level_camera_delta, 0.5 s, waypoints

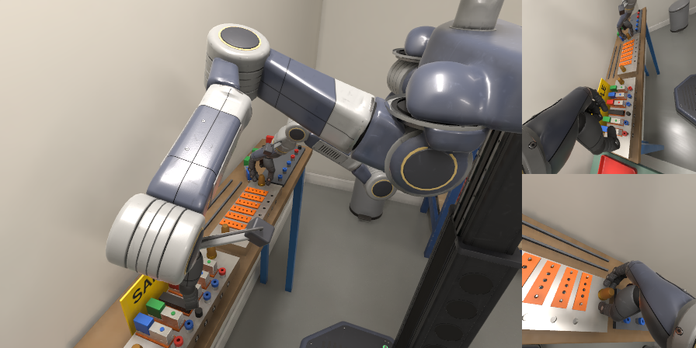R 13 541 849, 2 100 0, -79 2 61, 31, tips 15 24 124, 24 70 126, 6 70 126, -10 41 60, -22 40 55. L -101 404 323, 0 100 0, 24 0 -97, 18, tips 17 -23 106, 17 -70 107, 6 -44 74, -10 -40 66, -21 -39 60. Base. Camera 581, 1 52 85, 100 -2 0

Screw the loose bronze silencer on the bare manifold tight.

R499499501499375501499t500501500i500500500m500501500r500500504l501499505 L499500500500500500501t500501501i500500500m500500500r500500499l500500500 B500500500
